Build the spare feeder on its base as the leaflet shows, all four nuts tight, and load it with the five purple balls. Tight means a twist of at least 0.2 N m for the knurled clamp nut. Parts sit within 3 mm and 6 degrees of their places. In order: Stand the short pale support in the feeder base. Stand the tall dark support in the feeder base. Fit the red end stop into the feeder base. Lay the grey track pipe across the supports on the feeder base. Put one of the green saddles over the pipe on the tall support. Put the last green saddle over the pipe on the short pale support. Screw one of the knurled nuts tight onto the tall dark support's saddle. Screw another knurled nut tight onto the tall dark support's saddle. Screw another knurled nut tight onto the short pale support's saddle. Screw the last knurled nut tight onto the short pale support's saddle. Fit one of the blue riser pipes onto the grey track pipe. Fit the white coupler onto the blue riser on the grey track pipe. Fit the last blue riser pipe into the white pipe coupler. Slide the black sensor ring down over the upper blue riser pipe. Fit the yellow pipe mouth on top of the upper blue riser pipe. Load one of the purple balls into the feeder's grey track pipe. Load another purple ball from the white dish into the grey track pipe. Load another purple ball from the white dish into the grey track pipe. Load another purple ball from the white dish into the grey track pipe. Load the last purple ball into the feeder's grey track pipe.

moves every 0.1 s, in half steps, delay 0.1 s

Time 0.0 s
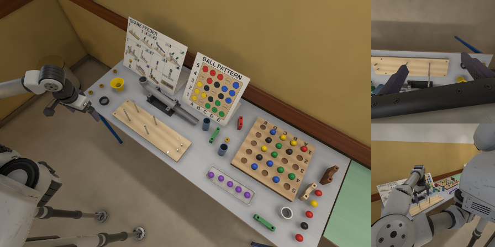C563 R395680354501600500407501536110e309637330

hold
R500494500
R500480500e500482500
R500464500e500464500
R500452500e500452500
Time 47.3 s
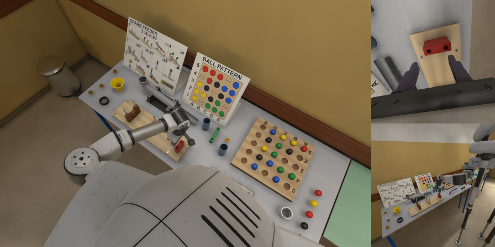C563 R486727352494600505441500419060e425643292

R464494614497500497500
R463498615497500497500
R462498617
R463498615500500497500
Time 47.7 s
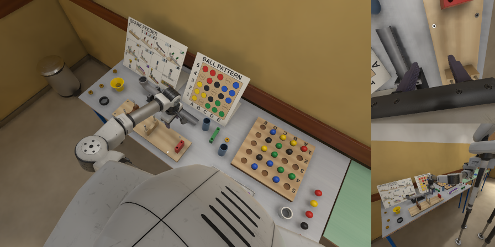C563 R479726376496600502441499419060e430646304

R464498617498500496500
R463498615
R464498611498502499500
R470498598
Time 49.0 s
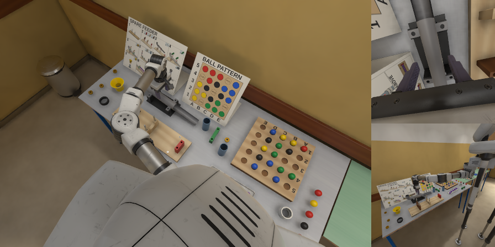C563 R467725414500600500441500419060e448654327

R499552502
R502556501
R500548500
R500536500
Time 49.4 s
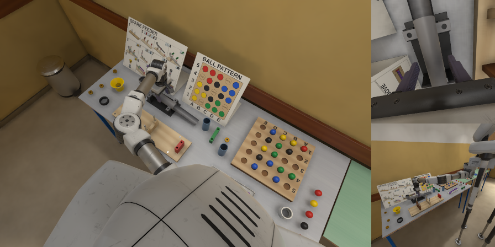C563 R466736414500600500441500419060e449659328

R500518500
hold
R500500500
R500500500500500500460
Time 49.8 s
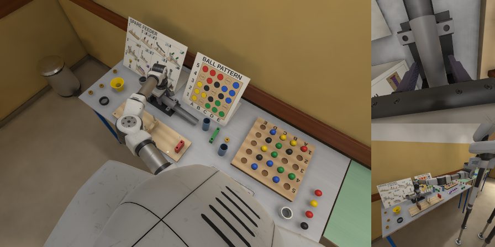C563 R466739414500600500441500419060e449661328

R500500500500500500460
R500500500500500500460
R500500500500500500460
R500500500500500500460
R500500500500500500490
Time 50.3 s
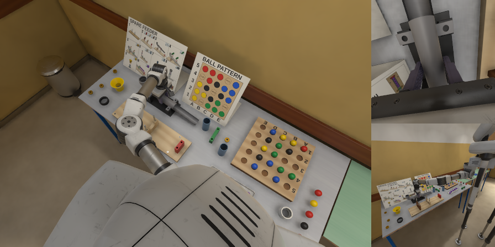C563 R466739414500600500441500419042e449661328

R500500500501500498490
R500500500501500498490
hold
hold
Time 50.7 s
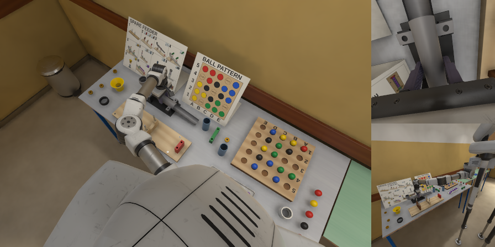C563 R466739414500600500441500419042e449661328

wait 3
R500482500
R498462499
R494438495
R486428483
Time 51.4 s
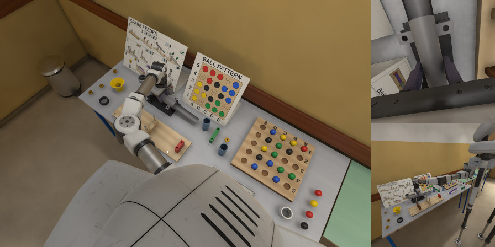C563 R466734414500600500441500419042e448659327

R465428458
R447436432
R442448423
R447460429
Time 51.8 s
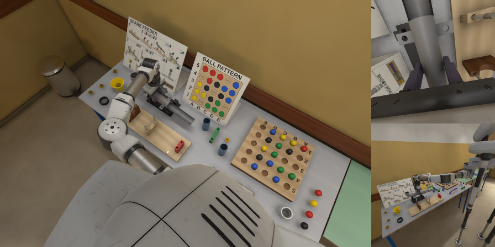C563 R457719402500600501441501419042e437648314

R462472449
R475482468
R490492484
R495498493
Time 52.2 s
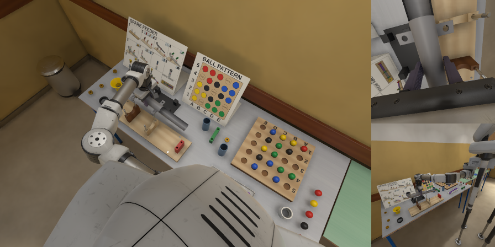C563 R451715394500600500441500419042e432645306

hold
hold
R493500489
R485502477
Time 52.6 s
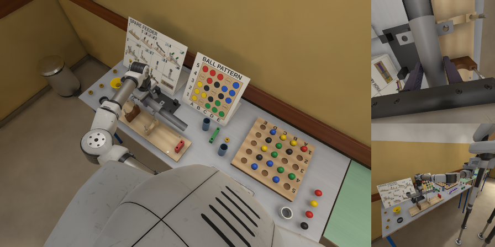C563 R451715394500600500441500420042e432645306

R471502460
R462502449
R459504447e474504444
R459512447497500503500
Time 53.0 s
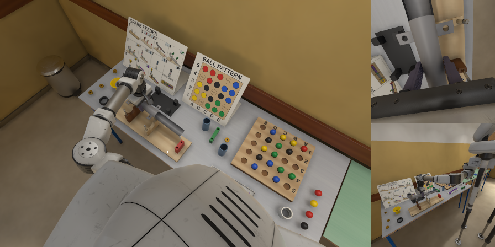C563 R444715384500600501441501419042e427645295

R474518465
R489516483
R496510492
hold
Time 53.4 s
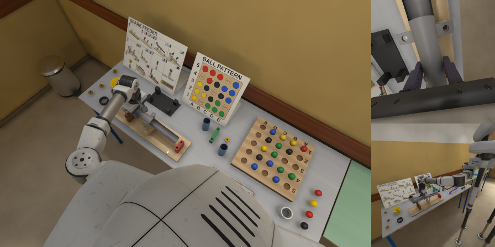C563 R440719379499600500441500420042e425646291

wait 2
R502500501
R502506501
R500510500
R500510500
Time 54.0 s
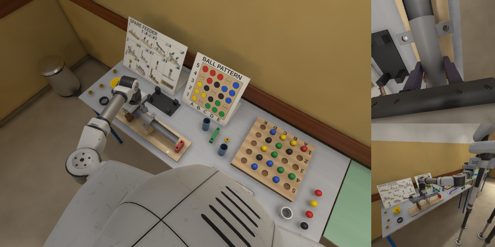C563 R440720379499600500441500420042e425647291

R500510500
R500508500
R500504500
hold
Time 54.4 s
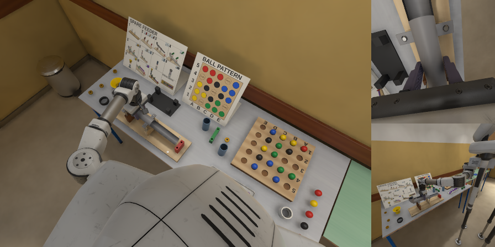C563 R440722379499600500441500420042e425647291

R500500500
hold
R500504500
R500518500
R500532500
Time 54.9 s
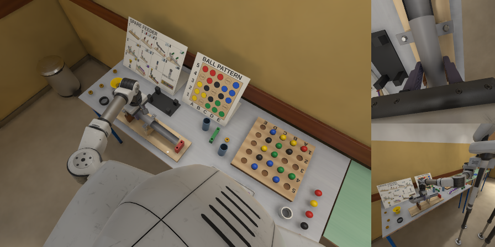C563 R440723379499600500441500420042e425648291

R500544500
R500544500
R501538498
R501526498500500500513
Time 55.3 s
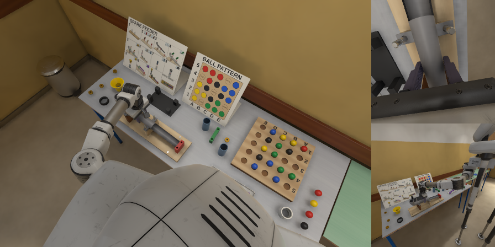C563 R440733379499600500441499419042e425653292

R500512500
hold
hold
hold
